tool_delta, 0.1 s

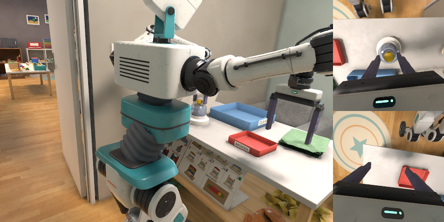R 448 297 711, 0 100 0, -59 0 80, 128. L 209 325 1194, 0 100 0, -69 0 73, 62. Base. Camera 460, 2 32 95, 100 -5 0

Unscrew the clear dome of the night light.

R500500500 L499501501500500500460 B500500500
